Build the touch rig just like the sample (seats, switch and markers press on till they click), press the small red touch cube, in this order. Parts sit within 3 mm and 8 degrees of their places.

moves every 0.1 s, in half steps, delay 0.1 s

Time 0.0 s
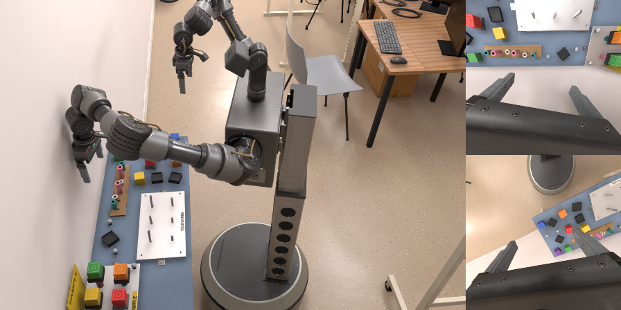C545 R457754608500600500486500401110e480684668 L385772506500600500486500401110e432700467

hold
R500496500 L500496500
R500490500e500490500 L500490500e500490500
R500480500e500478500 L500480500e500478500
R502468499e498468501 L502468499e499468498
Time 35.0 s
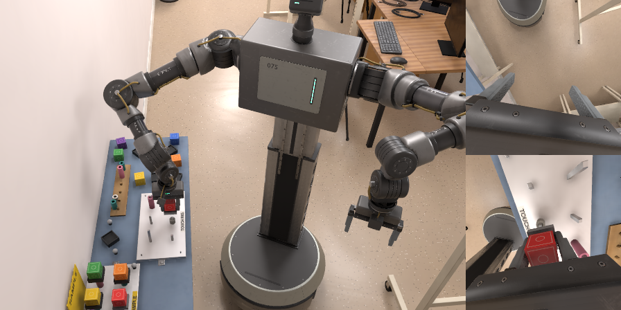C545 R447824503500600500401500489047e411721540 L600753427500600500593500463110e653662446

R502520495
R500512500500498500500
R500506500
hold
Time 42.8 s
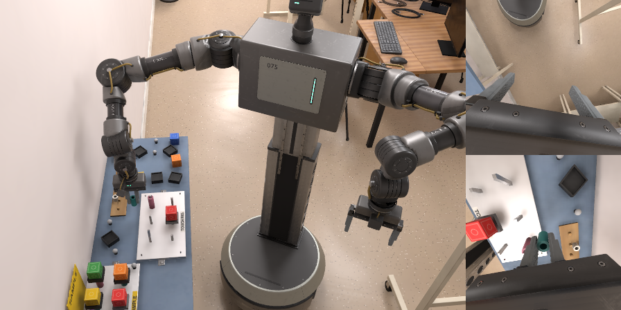C545 R415816506500600499401500487020e403711555 L599753427500600500593500463110e653662446

R565504468
R545514479
R527520487
R513520494
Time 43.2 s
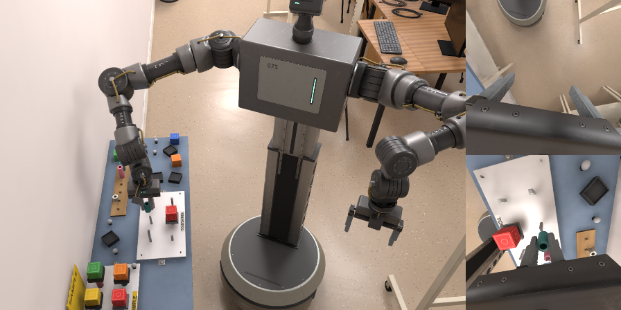C545 R427818500500600499401500487020e406714546 L600753427500600500593500463110e653662446

R504516498
R500510500
R500506500
hold
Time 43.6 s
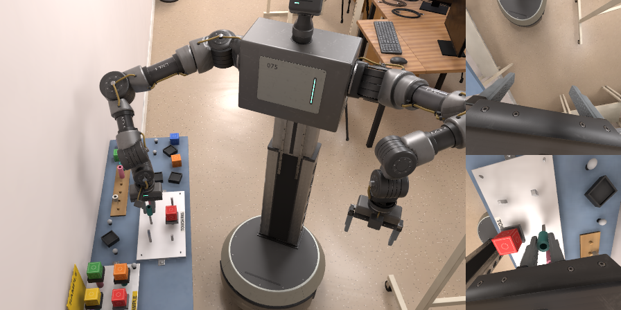C545 R428821499500600499401500487020e407716545 L599753427500600500593500463110e653662446

hold
hold
R498506501
R496512502
R498512501
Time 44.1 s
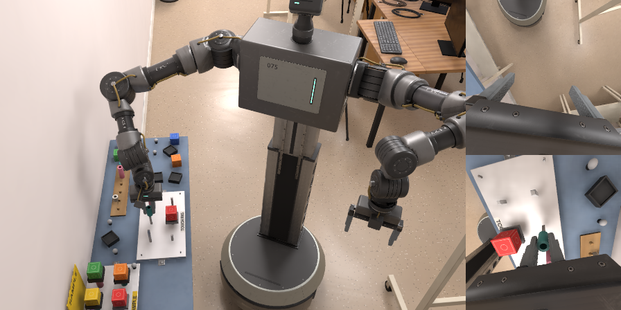C545 R428822499500600499401500487020e407717545 L599753427500600500593500463110e653662446

R499510498
R500512500
R501516502
R501528502
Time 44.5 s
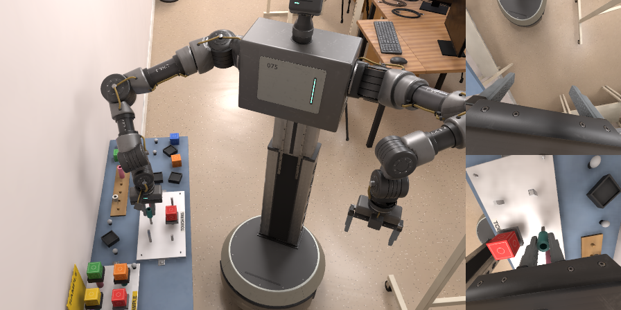C545 R427825499500600499401500487020e408718544 L599753427500600500593500463110e653662446

R500538500
R500544500
R500544500
R500530500
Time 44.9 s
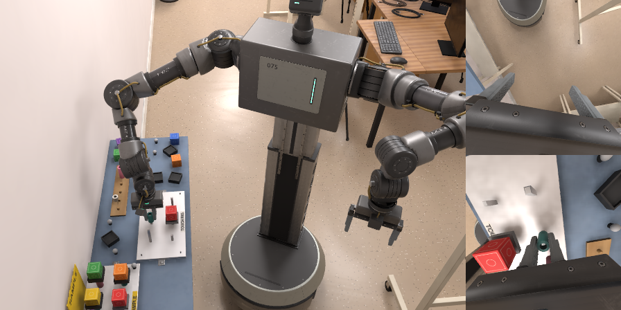C545 R427833499500600499401500487020e410723543 L599753427500600500593500463110e653662446

R500516500500500500500
hold
R499502503
hold
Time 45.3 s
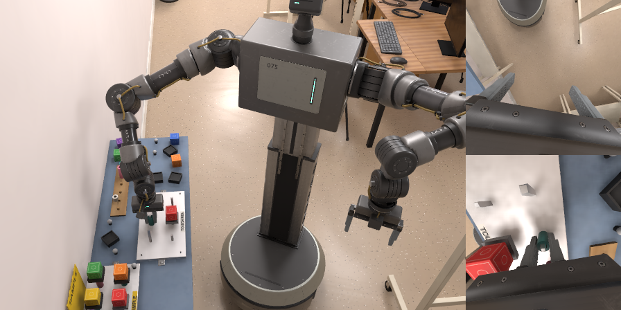C545 R427836499500600500401500487020e411725542 L599753427500600500593500463110e653662446

hold
R500502500
R500502500501500502516
hold
hold
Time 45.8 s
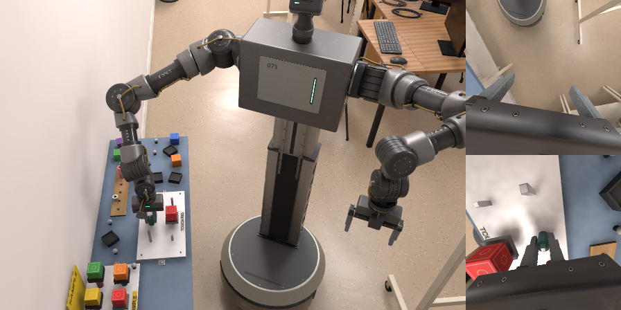C545 R427836499499600500401499487024e411725542 L600753427500600500593500463110e653662446

hold
R500490500
R500472500
R499450503
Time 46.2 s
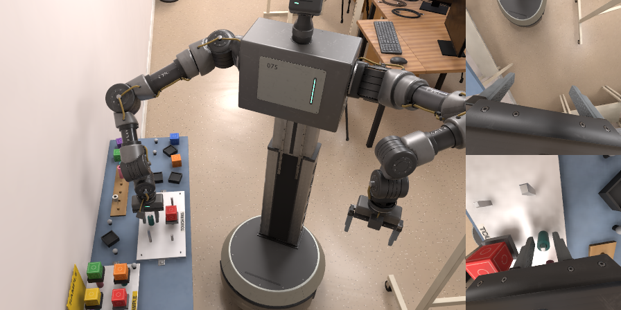C545 R427835499499600500401499487036e411725542 L599753427500600500593500463110e653662446

R498430505e480452514
R487430524
R470448554
R455468580
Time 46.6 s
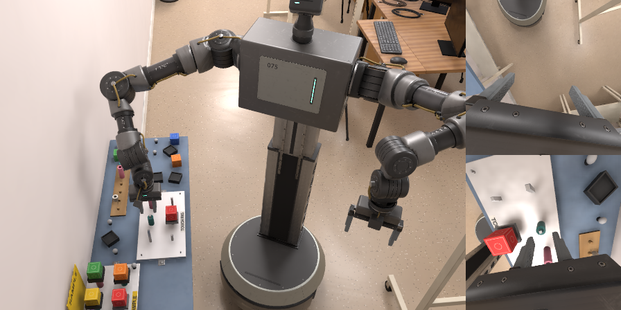C545 R425822502499600500401499487036e407717546 L600753427500600500593500463110e653662446

R451482589
R448490592
R447496591
R449498590
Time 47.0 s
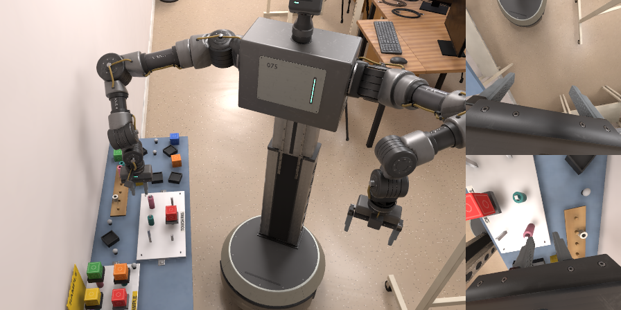C545 R415818521499600500401499487036e401711565 L599753427500600500593500463110e653662446

R449500590
R451502589
R449506590
R449508590
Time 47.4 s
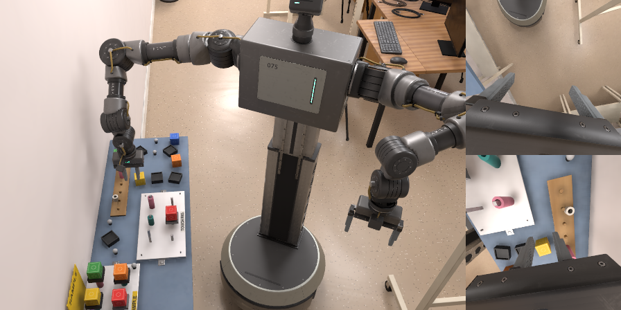C545 R404818540499600500401499487036e400707583 L600753427500600500593500463110e653662446

R449508590
R448510588
R449512590
R455514580
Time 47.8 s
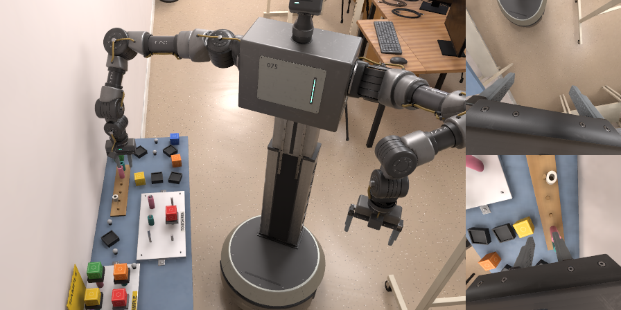C545 R393820559500600500401500487036e402704596 L599753427500600500593500463110e653662446

R462516566
R474520545
R487522524
R495520509
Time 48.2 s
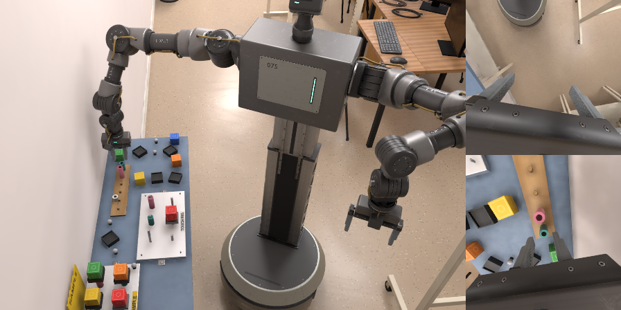C545 R386824571500600500401500487036e403702602 L599753427500600500593500463110e653662446

R499514503
R500508500
hold
hold
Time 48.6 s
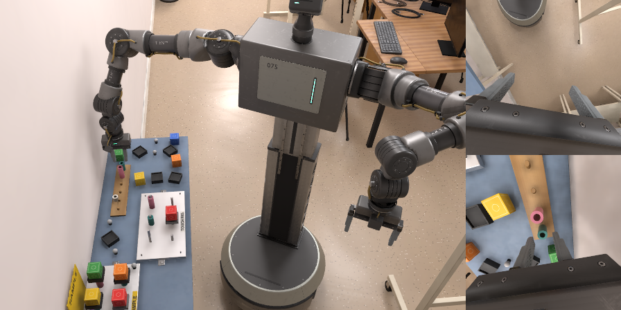C545 R386827571500600500401499487036e403704600 L599753427500600500593500463110e653662446

hold
hold
R503512501502502499500
R504524500
R503540501
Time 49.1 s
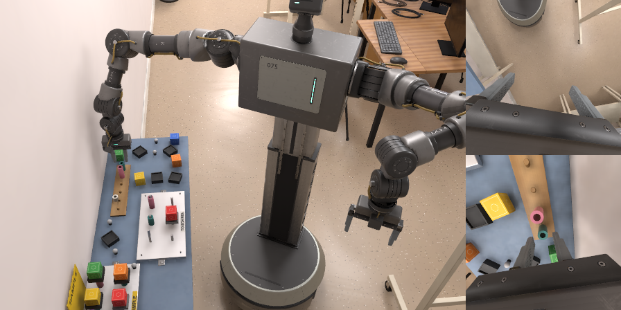C545 R386829572500600500401500488036e403705599 L600753427500600500593500463110e653662446

R502546499
R500538500
R500522500e497512479
R500510500
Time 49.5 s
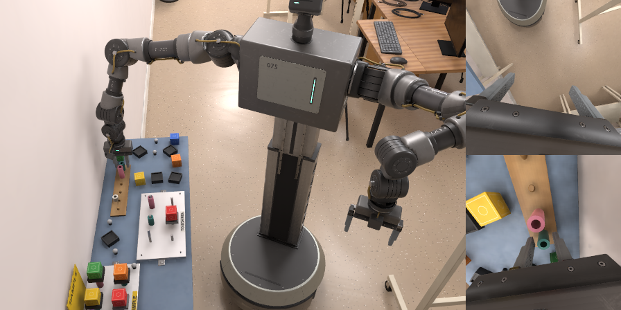C545 R386837572500600501401500488036e403710594 L599753427500600500593500463110e653662446

hold
hold
R500498500499500498464
hold
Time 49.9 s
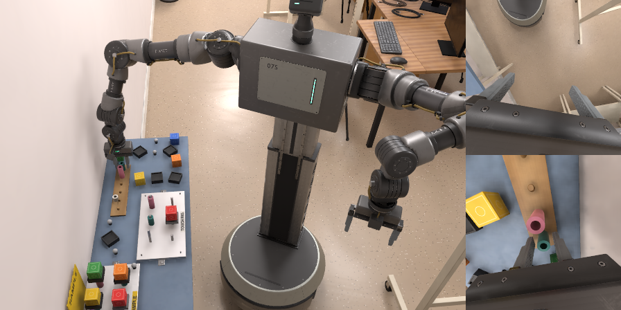C545 R386837572500600501401500488036e402711592 L600753427500600500593500463110e653662446

R500500500500500500500
hold
hold
hold
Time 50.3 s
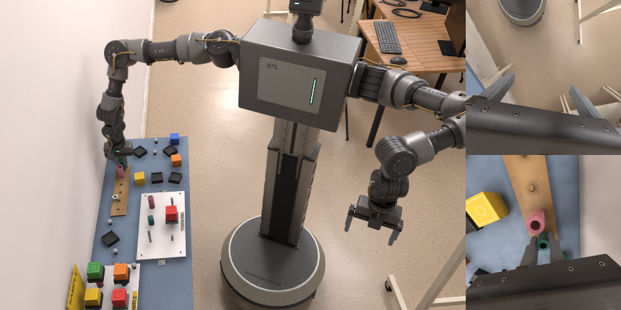C545 R386837572500600500401500488021e402711592 L599753427500600500593500463110e653662446

R500498500
R500482500
R502462499
R506440495
R517428485
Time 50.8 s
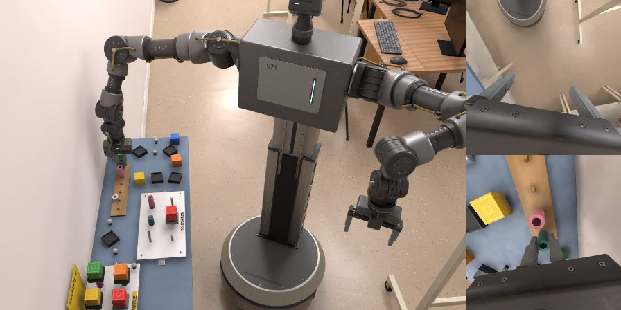C545 R387832571500600500401500488021e402708595 L599753427500600500593500463110e653662446

R540432466
R562448447
R574464435
R578474431
